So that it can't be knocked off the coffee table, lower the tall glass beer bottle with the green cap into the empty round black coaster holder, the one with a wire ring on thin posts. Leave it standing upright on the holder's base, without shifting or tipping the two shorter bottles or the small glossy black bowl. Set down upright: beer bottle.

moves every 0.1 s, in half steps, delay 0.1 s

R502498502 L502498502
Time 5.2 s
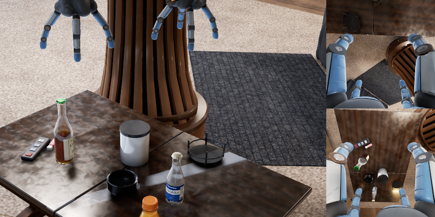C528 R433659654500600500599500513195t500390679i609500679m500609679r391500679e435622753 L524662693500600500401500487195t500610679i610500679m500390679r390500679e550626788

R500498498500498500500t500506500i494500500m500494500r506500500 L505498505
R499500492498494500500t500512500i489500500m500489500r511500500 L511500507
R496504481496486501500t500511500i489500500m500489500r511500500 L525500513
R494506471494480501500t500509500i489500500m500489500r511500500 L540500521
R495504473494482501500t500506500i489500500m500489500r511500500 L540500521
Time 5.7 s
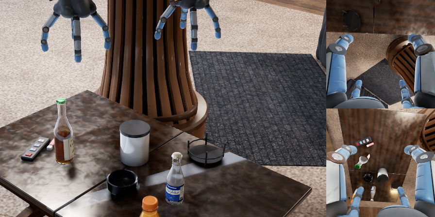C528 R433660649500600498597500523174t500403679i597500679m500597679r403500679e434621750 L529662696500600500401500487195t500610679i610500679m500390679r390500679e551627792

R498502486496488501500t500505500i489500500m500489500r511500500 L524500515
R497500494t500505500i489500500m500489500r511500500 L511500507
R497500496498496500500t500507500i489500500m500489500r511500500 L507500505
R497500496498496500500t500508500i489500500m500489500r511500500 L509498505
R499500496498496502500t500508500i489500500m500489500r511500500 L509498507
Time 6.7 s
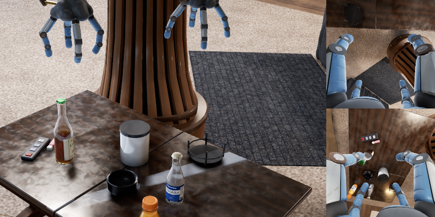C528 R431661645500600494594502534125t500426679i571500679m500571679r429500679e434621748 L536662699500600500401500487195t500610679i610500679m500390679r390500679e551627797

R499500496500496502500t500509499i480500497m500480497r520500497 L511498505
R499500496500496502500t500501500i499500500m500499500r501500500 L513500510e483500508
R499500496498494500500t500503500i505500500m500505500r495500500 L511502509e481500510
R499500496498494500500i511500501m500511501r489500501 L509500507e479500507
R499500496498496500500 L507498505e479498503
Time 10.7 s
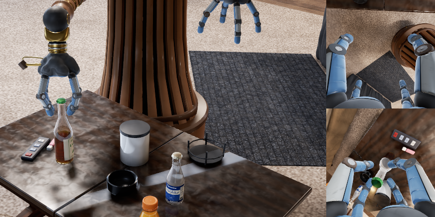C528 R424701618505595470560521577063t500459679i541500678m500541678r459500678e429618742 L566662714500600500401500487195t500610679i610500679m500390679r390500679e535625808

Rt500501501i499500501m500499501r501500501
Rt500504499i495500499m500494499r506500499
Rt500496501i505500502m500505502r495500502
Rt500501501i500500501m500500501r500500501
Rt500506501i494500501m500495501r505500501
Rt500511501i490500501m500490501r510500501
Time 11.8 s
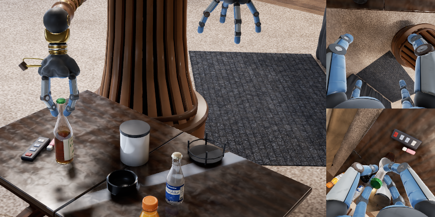C528 R424701618505595470560522577023t500480680i521500680m500523680r478500680e429618743 L566662714500600500401500487195t500610679i610500679m500390679r390500679e535625808

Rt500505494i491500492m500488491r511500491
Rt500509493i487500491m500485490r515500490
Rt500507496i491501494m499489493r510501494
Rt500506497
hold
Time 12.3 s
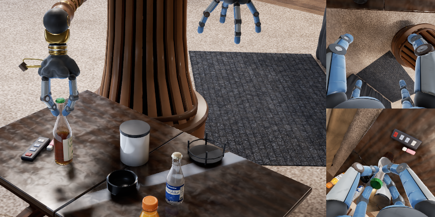C528 R424702618505595470560522577021t500481677i520499677m501521678r480500677e429618742 L566662714500600500401500487195t500610679i610500679m500390679r390500679e535625808

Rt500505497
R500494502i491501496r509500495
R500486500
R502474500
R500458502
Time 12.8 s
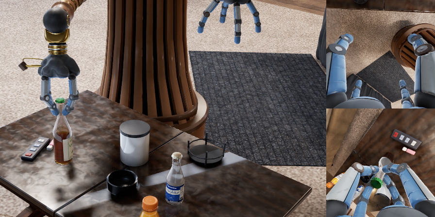C528 R423700618505595470560521577021t500480677i520500677m500521677r480500677e429619743 L566662714500600500401500487195t500610679i610500679m500390679r390500679e535625808

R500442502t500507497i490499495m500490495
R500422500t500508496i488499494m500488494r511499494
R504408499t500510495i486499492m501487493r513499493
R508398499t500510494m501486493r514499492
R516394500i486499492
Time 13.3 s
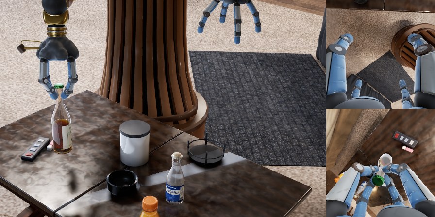C528 R424682618504595469560522577020t500480677i520500677m500520676r480500677e429619743 L566662714500600500401500487195t500610679i610500679m500390679r390500679e535625808

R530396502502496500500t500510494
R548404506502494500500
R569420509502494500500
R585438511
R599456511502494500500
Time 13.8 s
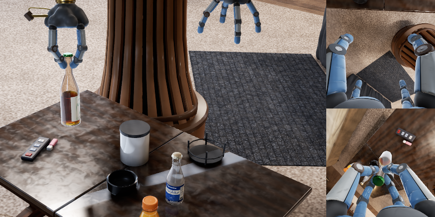C528 R436658619505595470557522579020t500480677i520500677m500520676r480500677e432618741 L566662714500600500401500487195t500610679i610500679m500390679r390500679e535625808

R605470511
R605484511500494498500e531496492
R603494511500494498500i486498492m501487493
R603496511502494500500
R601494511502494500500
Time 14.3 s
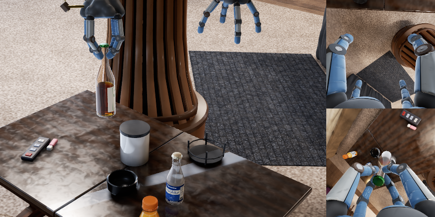C528 R465653621507596472553521582020t500480677i520500677m500520676r480500676e440617738 L566662714500600500401500487195t500610679i610500679m500390679r390500679e535625808

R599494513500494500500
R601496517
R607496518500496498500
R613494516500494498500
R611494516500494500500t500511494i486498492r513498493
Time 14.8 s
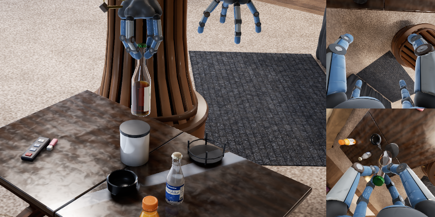C528 R493653625507596473549520585020t500480677i520500677m500520676r480500676e448614735 L566662715500600500401500487195t500610679i610500679m500390679r390500679e535625808

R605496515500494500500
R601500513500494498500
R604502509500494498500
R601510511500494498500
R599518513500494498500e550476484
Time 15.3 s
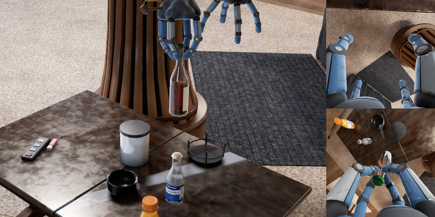C528 R523654627508596474545519587020t500480677i520500677m500520676r480500677e459608728 L566662714500600500401500487195t500610679i610500679m500390679r390500679e535625808

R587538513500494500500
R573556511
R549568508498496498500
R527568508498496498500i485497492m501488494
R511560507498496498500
